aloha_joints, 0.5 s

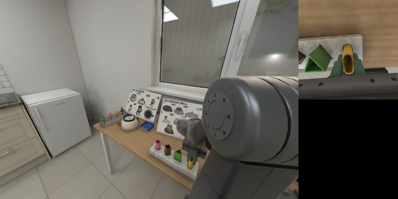R joints -29 8 112 0 60 27, 352 88 79, 0 0 -100, 3 -100 0, 21. Torso joints 255. Base. Camera -94 54 595, 76 54 -37, 58 -81 0
[-0.507, 0.148, 1.956, -0.003, 1.041, 0.479, 0.19, 0.255, 0.000, 0.000, 0.000]

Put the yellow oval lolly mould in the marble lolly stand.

[-0.509, 0.142, 1.951, -0.004, 1.053, 0.480, 0.33, 0.255, 0.000, 0.000, 0.000]
